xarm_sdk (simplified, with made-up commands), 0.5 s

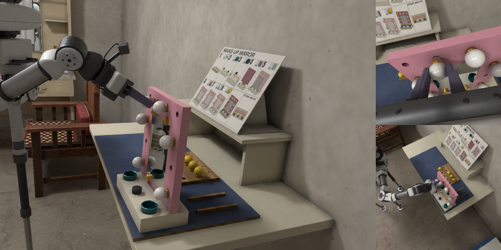R 771 -326 308, 75 39 -54, 46 -89 0, 32. Base. Camera 909 -1170 501, -2 96 -28, 100 4 7
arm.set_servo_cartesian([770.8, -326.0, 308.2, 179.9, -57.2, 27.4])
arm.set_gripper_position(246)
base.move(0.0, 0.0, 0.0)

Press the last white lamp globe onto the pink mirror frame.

arm.set_servo_cartesian([766.0, -328.6, 306.3, 180.0, -57.1, 27.3])
arm.set_gripper_position(174)
base.move(0.0, -0.1, 0.0)
